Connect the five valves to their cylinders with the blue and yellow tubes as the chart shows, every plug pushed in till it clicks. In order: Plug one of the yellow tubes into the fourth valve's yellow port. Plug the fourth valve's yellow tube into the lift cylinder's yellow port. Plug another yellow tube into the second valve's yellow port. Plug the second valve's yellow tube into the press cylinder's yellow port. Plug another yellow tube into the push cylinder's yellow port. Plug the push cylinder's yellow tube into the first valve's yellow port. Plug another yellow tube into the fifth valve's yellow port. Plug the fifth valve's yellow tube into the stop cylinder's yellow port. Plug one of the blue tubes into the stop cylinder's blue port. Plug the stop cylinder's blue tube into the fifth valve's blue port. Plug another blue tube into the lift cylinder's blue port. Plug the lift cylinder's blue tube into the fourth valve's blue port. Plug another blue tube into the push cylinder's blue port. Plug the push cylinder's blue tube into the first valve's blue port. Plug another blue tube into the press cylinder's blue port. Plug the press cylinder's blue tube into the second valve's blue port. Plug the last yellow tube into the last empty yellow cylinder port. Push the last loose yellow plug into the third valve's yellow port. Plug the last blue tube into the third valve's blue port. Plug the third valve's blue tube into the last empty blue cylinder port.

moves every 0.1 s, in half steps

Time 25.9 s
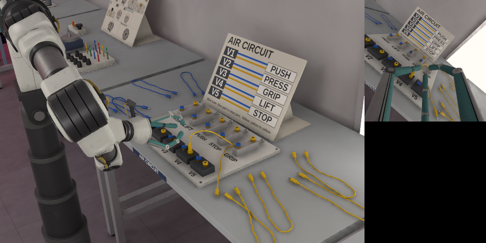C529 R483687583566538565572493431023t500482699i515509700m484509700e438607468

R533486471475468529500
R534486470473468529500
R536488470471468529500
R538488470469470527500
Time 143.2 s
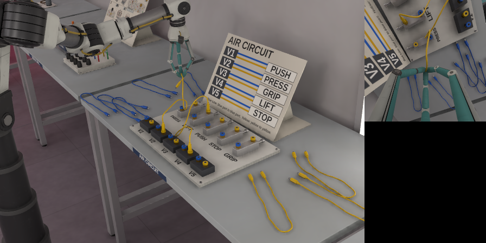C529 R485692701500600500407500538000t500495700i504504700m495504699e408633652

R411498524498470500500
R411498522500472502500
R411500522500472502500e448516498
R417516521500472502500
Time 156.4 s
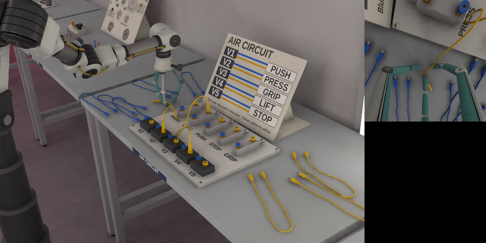C529 R470725708500600500406500467037t500476699i521512699m478512699e404649643

R494484483
R492466483500498500500
R491446489500494500500
R492442497502482500500
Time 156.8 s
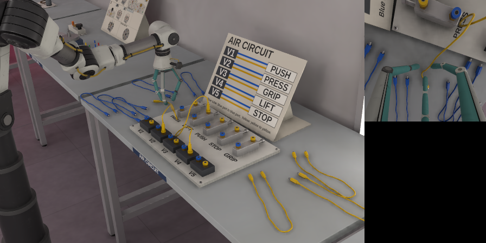C529 R469721706500600501406500466037t500476699i521512699m478512699e402650643

R492448501502468500500e506498501
R490460503504458502500e513504495
R488468503504452502500
R487472505506450503500
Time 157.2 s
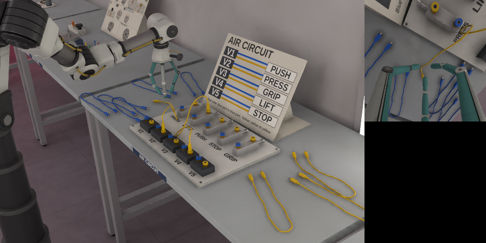C529 R468714707499600502415500447037t500476699i521512699m478512699e402651643

R485474506506450503500
R485476506504450504500
R485478508504450504500
R485478508504450504500
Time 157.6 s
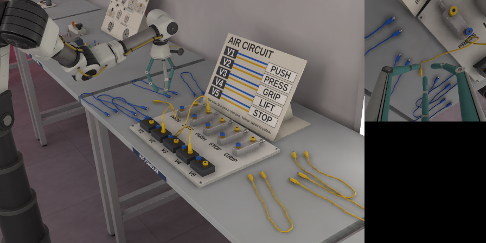C529 R466710708496600504433500426037t500476699i521512699m478512699e403651642

R485478508504450504500
R485478508504450504500
R485478506503450506500e519482508
R485478508503452506500e515478512
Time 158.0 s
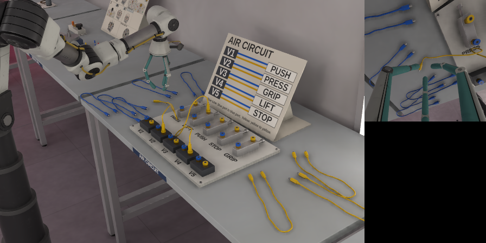C529 R464707710492600504457500410037t500476699i521512699m478512699e405650642

R485480508501454506500t500501500i499500500m501500500
R483480508502458504500t500505500i496498500m504498500
R487480507502464504500
R487482507502470504500t500505500i496498500m504498500e509480511
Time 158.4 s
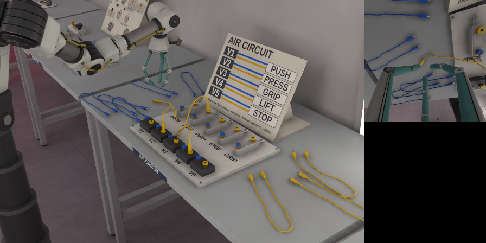C529 R461704712488599503480500402029t500480699i518511699m481511699e407647644

R487484505500474502500t500502499i497498499m503498499e504478515
R489486505500480502500t500513496i484491495m515491495e500480514
R489488505500486500500t500500501i499499500m501499500e505486509
R494492501500492500500t500497502
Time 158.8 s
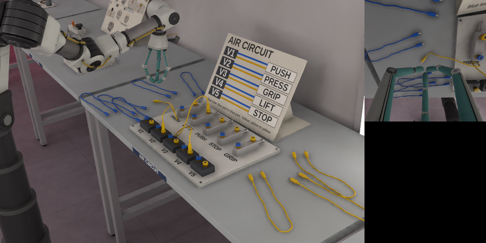C529 R460703712486599501493500400008t500489697i508505697m491505696e407645646

Rm493504503
Rt500498500i503502501
hold
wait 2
R496510500500504500500t500504500i497498500m503498500
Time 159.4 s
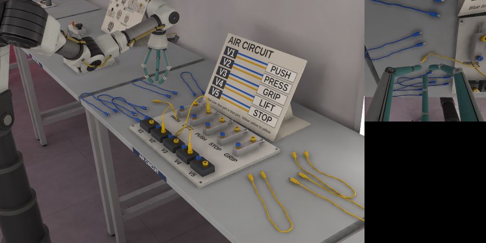C529 R460702713486599501494500400023t500482700i515509699m484509699e407644646

R496526500500508500500t500507498i492495497m508495497
R494546501500514500500t500502500i499499500m501499500
R494560501500520500500t500505498i494497498m506497498
R494570503500524500500t500513496i485492494m515491494
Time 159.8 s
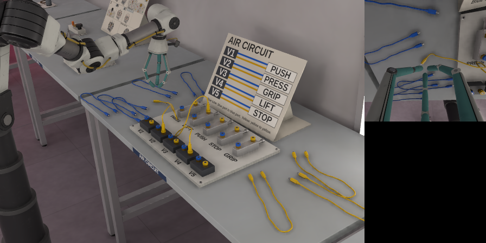C529 R460708713486599501488500401013t500487699i511506698m489506698e406645645

R494574501500524500500t500502500i497499500m503499500
R494568501502518500500t500493502i507504503m493504503
R494560501
R494548501
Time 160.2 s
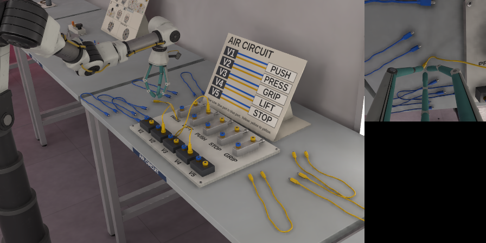C529 R459720714486599503477500403013t500486699i511506699m489506699e406647644

R496540500500502498500t500499501
R496530500
R496520500
hold
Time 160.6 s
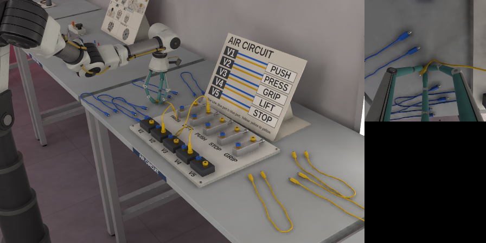C529 R459726714486599503476500403016t500485700i511507698m488507699e407648643

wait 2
Rt500503500i500499501m502499500
Rt500505500i498498501m504498500
Rt500501500m499500500
Rt500502499i501500500m501499499
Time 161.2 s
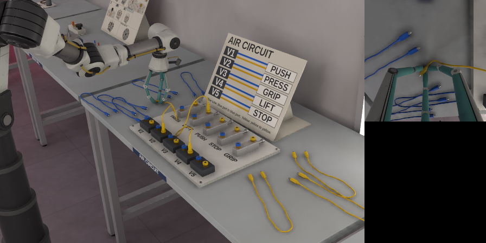C529 R459726714487599504476500403014t500486700i510507699m489507700e407648643

R494506497t500512495i489493495m514491494
Rt500523491i477486489m527484487
Rt500529487i468480483m533479482
Ri471480484m524479486
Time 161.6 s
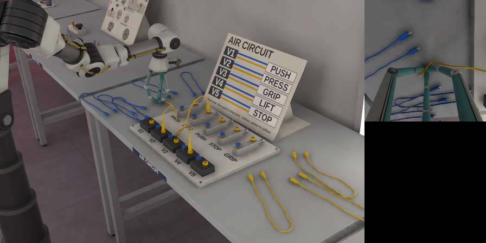C529 R459726714487599504476500403005t500489698i507506697m497506696e407648643

Rt500528488m521479487
Rt500527489i472480484
Rm521478487
hold
Ri473479484m520477487
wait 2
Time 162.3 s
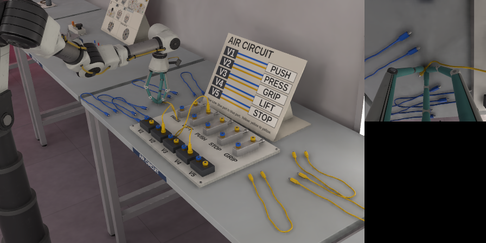C529 R459726714487599504476500403005t500489698i506505697m497506696e407648643

R494488497i473479484m519476487
R494470497
R496440498
R498414498500500498500t501521492i484483491m510481493
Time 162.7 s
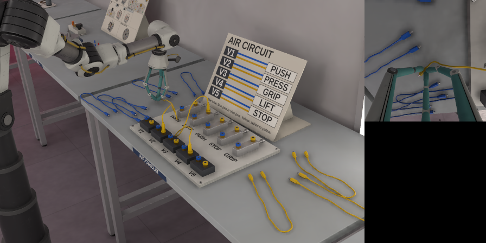C529 R459721714487599504476500403004t500488698i505505697m496505697e406648643

R498402496499494488500t501520493i486484492m509482494e477494510
R499402492499488474500t500522492i480487490m519486490e459508504
R499410488498484464500t500525490i477485488m524485487
R504416484499482458500t500528488i474483485m527483484
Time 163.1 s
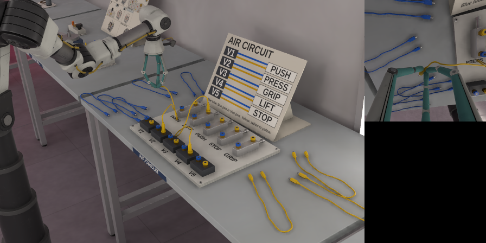C529 R460706713500600503482503402005t500488699i505506697m496506697e399649644

R508424481499480456500t500529488i472481484m528481484
R513432477499480454500
R519440472499480454500e470546462
R522448468499480454500e492558447
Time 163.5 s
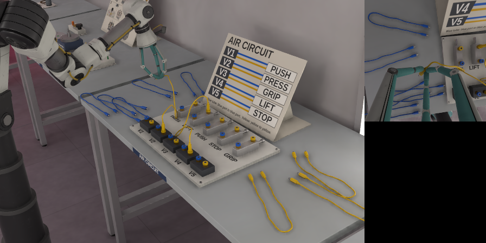C529 R465695709526597504495506400004t500489698i505506697m497506697e390655640

R524456466501480454500t500525490i476483487m524482487e501564438
R526464465501478454500t500520493i482487491m517486491
R528472461501478454500
R531476459501478454500
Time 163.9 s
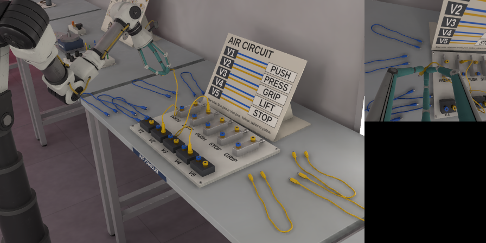C529 R471689704549587510509506401005t500488699i505506697m496506697e389665630

R535482458503478454500
R537486458503478454500
R537492456503478454500
R537496456503478454500
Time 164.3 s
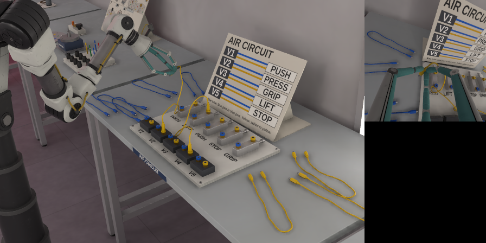C529 R479687697568571518522504403005t500488699i505506697m496506697e388675616

R537500454505478454500
R537504454505476456500
R537506456505474456500
R537508458505474456500
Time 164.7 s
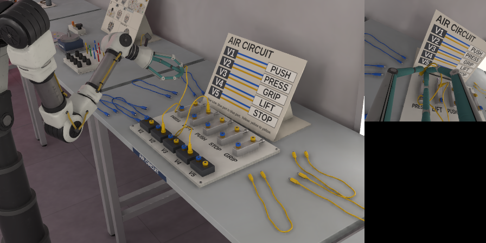C529 R487686691580552530535499407005t500488699i505506697m496506697e391684597

R537510460507474456500
R535512460507474456500
R532512461509472457500
R530514463509472459500
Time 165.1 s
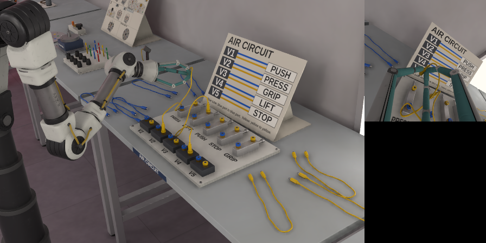C529 R493687686585534541546493412005t500488699i505506697m496506697e396688575

R528518467508472461500t500520492
R523524472508476465500
R514544481505482476500
R503566490
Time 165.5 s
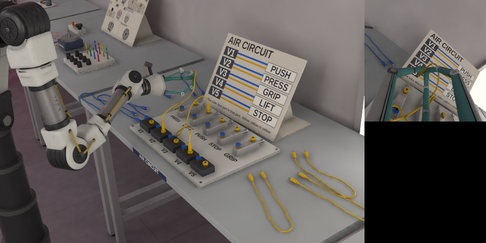C529 R497691682583514555556486419005t500488699i505506697m496506697e400687559

R498572498
R496568500
R496550500
R496536500
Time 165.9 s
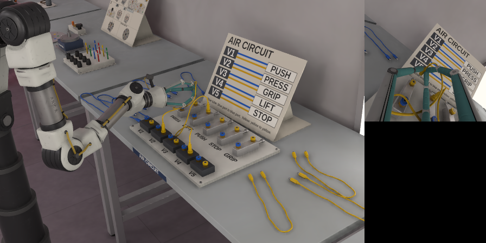C529 R497702682582513556557485419005t500488699i505506697m496506697e397688559

R496520500
R498508500
hold
hold
hold
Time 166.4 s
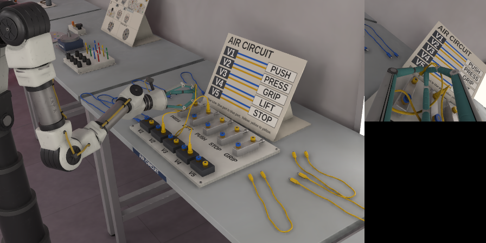C529 R497704682582514556557485419005t500488699i505506697m496506697e395688560

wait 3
R498496500
hold
hold
R496500498
R496502498502500500500
R494508495504502502500
R494508495506502505500
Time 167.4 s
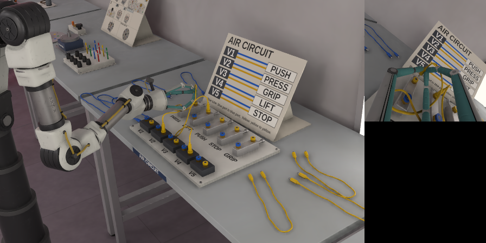C529 R497705682582514556557486419005t500488699i505506697m496506697e395688560

R492510495506502505500
R494508497506500505500
R498508498
R502506500
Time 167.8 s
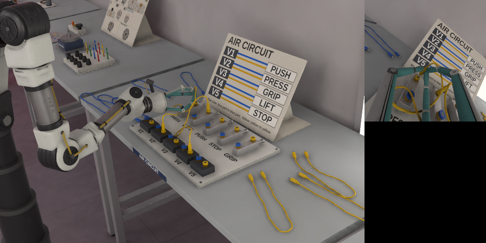C529 R497707681582514555557490418005t500488699i505506697m496506697e393688561

R506506503
R506504503
R504504502
R500504500
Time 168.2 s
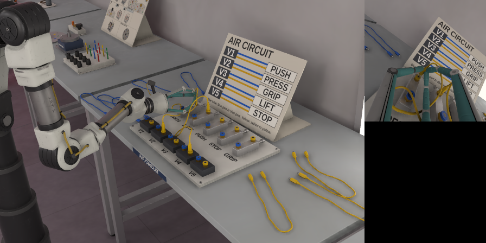C529 R498708682582514556557490418005t500488699i505506697m496506697e394688561

R496506500
R494508497
R496512498t500522491i480485489m519485489
R496514498t500524490i476483487m522483487
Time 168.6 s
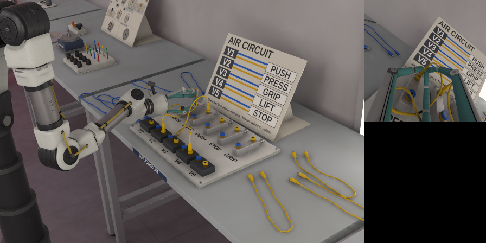C529 R498709682582514556557490418005t500489698i506506698m497506697e393688562

R496514500t500527489i473481485m525481485
R496516498t500528488i471480483m527480484e487500509
R496516498e487500507
R496516496
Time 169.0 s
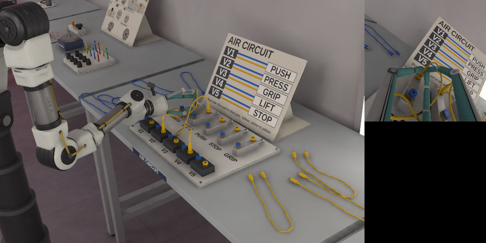C529 R497710682582513556557491418005t500489698i507506698m499506697e391688563

R498516496
R500518496
R502518496
R502518498
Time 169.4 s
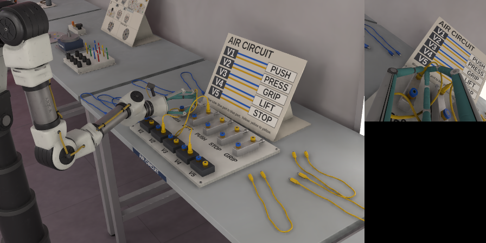C529 R497710682582513556557491419005t500489698i508506698m500506697e391688564

R500518498
R498518498
R498520496
hold
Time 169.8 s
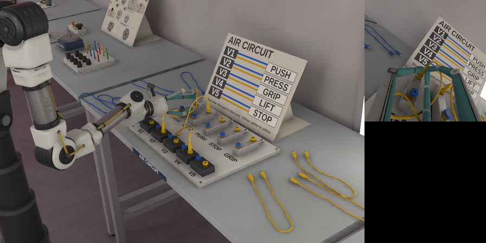C529 R497710682582513556557491419006t500489698i508506698m500507696e391688564

R501518494
hold
R500510496
R500502496
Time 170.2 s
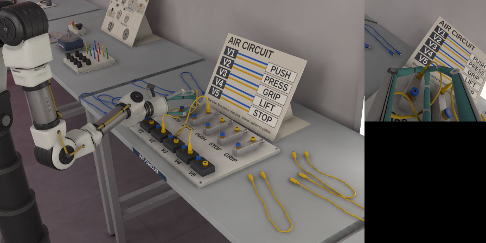C529 R497711682582513556557491419006t500489698i508506698m500506696e391688564

R500492498
R500488498
R500488498
hold
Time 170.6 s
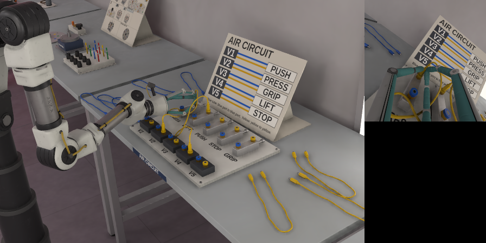C529 R497710682582515556557491418005t500489698i506505698m499506697e392688562

hold
hold
Rt500525490i474483486m522482486
Rt500513495i488491494m509490494
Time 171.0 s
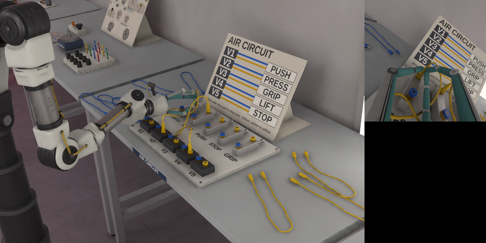C529 R498710682582515556557490418004t500489698i506505697m498506697e392688562

Rt500498500i504500501m493499501
Rt500493501i510504502m487503502
Rt500493501m488503502
Rt500495501i509504502m489504502
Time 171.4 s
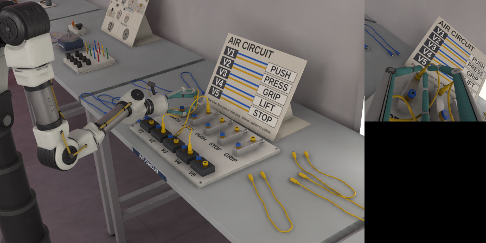C529 R498709682582514556557490418020t500483699i513508699m487508699e392688562

Rt500499501i503501501m497501501
Ri501500500
R491498493t500501500
R479494486m501500500
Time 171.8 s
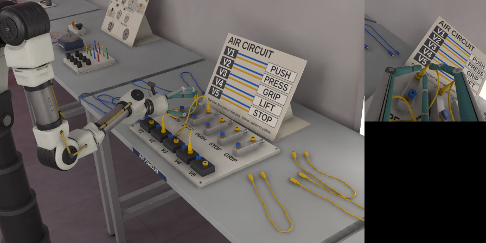C529 R497709682582514556557490418024t500482700i516509700m484509700e392688562

R464480476
R455456471
R453424469
R459392473e509494451
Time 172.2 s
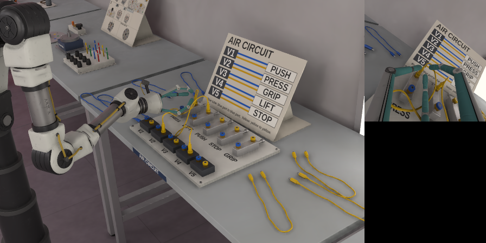C529 R492704678582514556557490418024t500482700i516509700m484509700e390688556

R471384473500504502500
R488398466497512506500
R505426454495522511500
R523454442492532517500
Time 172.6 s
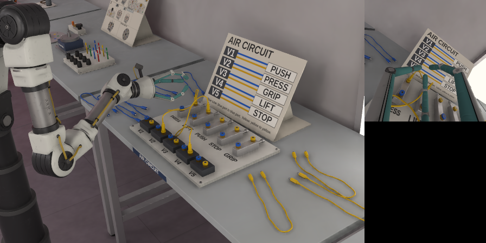C529 R489688672584518551553491416024t500482700i516509700m484509700e392687552

R534474431491538523500
R540484426493542525500
R543488422493544527500e483506563
R545490418495544528500e488504569
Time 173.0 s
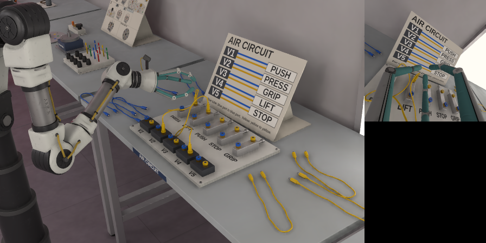C529 R496685659590531531534493406024t500482700i516509700m484509700e389688559

R547490417495544530500e498502572
R548490415497542530500e510500574
R550490415499542530500
R550492413501542530500
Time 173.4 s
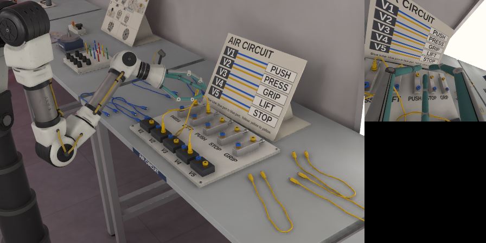C529 R504685644588547509512495401024t500482700i516509700m484509700e390688570

R552492413501542528500
R552492413503542528500
R552492413505542529500
R554492413507542531500
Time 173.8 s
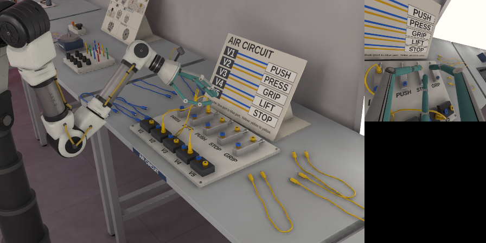C529 R513685628579560490490497401024t500482700i516509700m484509700e396687582

R554494413507542531500
R554496413509542529500e566470580
R552496413511542529500e554462597
R552498415513540528500e550450612
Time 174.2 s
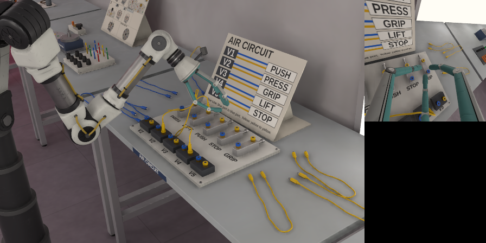C529 R521686613564574477467498406024t500482700i516509700m484509700e406682594

R549500417513540528500e556440615
R547502419515540528500e570436596
R547504421517540526500e581428585
R547504421517540526500e591426566
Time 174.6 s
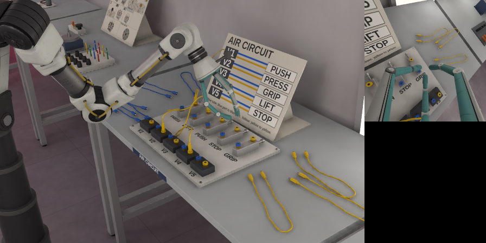C529 R528687599545585471447499415024t500482700i516509700m484509700e417673611

R545506422519540524500e594418559
R542508426519538524500e601420537
R540510428522538523500e600418525
R540512432524538521500e601416515
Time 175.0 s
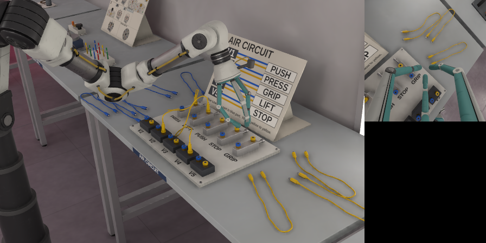C529 R535690587526593474430499429024t500482700i516509700m484509700e432660619

R537514436526538519500e601420497
R535516439526538517500
R530518443526538517500
R526518445528540517500
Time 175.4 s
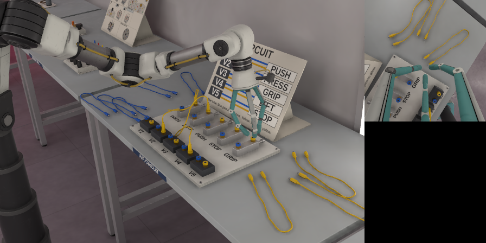C529 R540693578511598484416500446024t500482700i516509700m484509700e447648617

R524520450528538515500
R521522456529536511500
R516522464527534509500
R513520469525530507500
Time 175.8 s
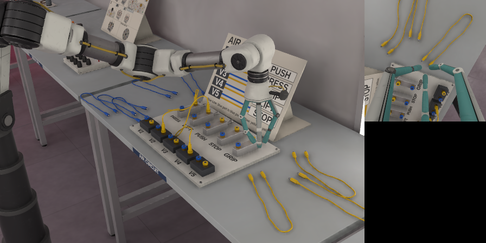C529 R544698571501600499406500465024t500482700i516509700m484509700e459640610

R509518475523526507500
R506516481520522504500
R502512486516518504500
R499508490510514501500
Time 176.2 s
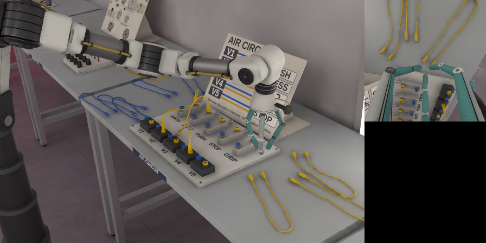C529 R545701569498599511403500478024t500482700i516509700m484509700e464636604

R499504494508508501500
R498502498504504500500
hold
hold
